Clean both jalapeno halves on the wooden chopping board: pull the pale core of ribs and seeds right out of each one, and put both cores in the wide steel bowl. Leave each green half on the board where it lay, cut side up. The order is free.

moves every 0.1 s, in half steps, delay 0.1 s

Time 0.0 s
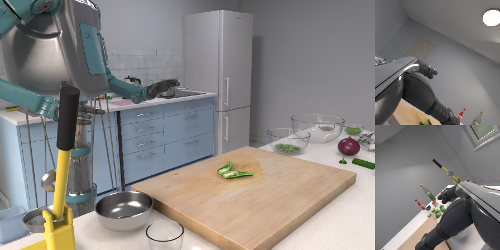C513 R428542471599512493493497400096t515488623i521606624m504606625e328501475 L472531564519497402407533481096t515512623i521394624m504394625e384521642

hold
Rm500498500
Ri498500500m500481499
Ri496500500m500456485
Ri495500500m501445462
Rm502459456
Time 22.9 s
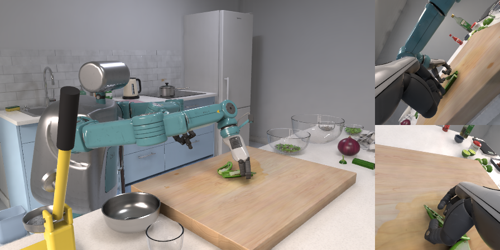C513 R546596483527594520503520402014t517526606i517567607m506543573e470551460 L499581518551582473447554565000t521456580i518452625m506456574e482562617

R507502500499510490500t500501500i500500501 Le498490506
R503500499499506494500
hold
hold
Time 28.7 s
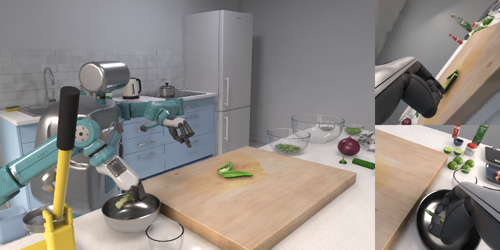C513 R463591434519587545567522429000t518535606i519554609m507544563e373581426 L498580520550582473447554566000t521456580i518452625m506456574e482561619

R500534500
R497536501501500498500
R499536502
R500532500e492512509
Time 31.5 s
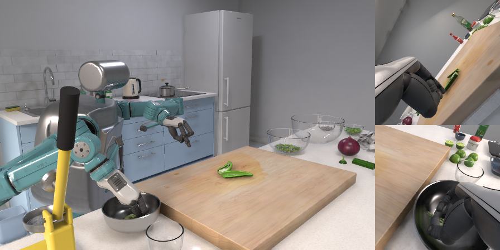C513 R463599435519587545567522429006t518532606i518562607m507544574e370582428 L498580521551582475446553565000t521456580i518452625m506456574e481561620

R534426529501498498500t500497500i500503500 L497498512501496498500
R553448544501496496500t499492500i499507500 L498500511500496500500
R568474556503494492500t499494501i499506500 L499500509500496500500
R575490565503494492500 L499500509500496500500
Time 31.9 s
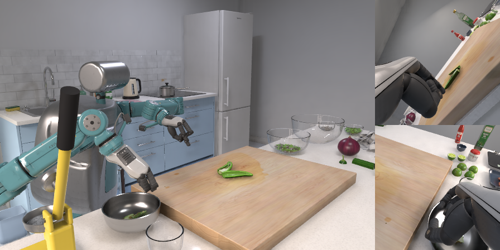C513 R470585441520587546569521430014t517526606i518567607m507544574e382576422 L497580524552582477444553563000t521456580i518452625m506456574e481560621

R575494565503494492500t500498500 L499500509
R576498563502494489500 L497500508503498499500
R576500563502494489500 L498500506503498499500
R576504563503494492500 L499500502500498500500
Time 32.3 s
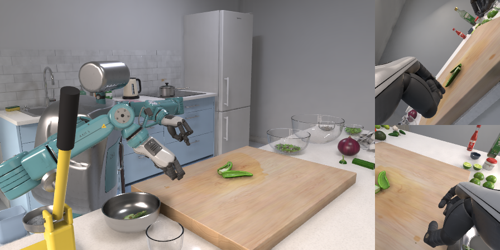C513 R489583456523584548574517434022t517522606i517572607m507544574e401565418 L497580526553582479443553563000t521456580i518452625m506456574e481560621

R576506563503496492500
R576508563504496491500
R574510562502496489500
R567510555501496491500e571474515
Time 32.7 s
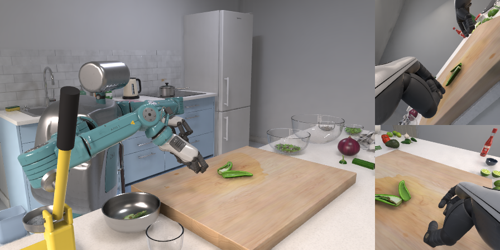C513 R503584468525582551577515437022t517522606i517572607m507544574e414561419 L497580526553582479442553562000t521456580i518452625m506456574e481560621

R558510550502496494500e560476518
R547506538502498494500
R535506527501498496500
R519502515
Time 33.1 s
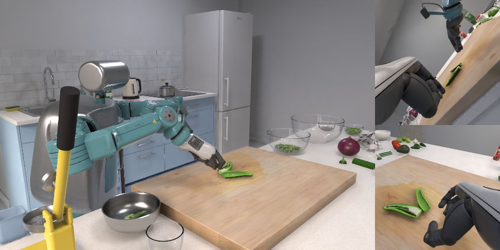C513 R516586479528581552579512440022t517522606i517572607m507544574e428556422 L497580526553582479442553562000t521456580i518452625m506456574e481560621

hold
hold
hold
R506502506495498504500
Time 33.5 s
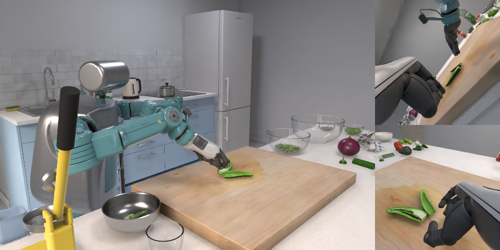C513 R519586481528580552579511440022t517522606i517572607m507544574e430556423 L497580526553582479442553562000t521456580i518452625m506456574e481560621

R512502515488494507500
R517502521482492510500
R519504522480490513500
R523504527476488515500
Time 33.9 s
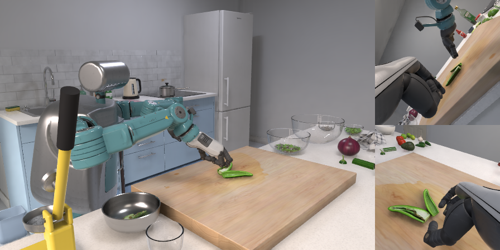C513 R522587485519588544582511443022t517522606i517572607m507544574e438552428 L497580526553582479442553562000t521456580i518452625m506456574e481560621

R525504531473488516500
R526504534472488518500
R526506534472486518500e560466558
R526506534472486518500
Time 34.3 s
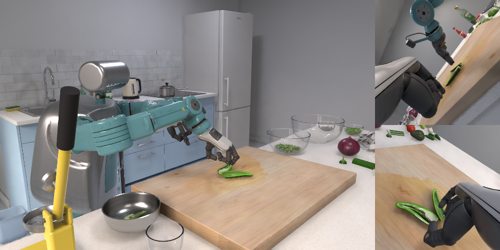C513 R526588490505596529585511449022t517522606i517572607m507544574e449548435 L497580526553582479442553562000t521456580i518452625m506456574e481560621

R525504531473488516500 L501502498
R522508529477488514500 L510506480
R520512525481490511500 L520510458
R513524516486494507500 L528516439e505506448
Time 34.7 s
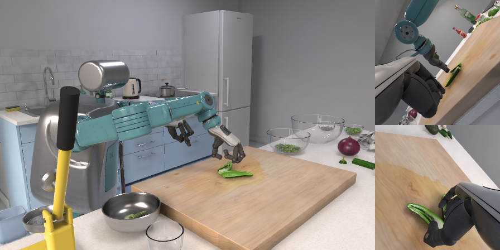C513 R531590496491599509589512455022t517522606i517572607m507544574e462543451 L499582522553582479442553562000t521456580i518452625m506456574e481561617

R508534510 L535518427e503506437
R507534504497498501500 L539520418e498510430
R503524502t500503500i500497500 L541520415e493512426
R499514502t500505500i500495500 L546520418e490514427
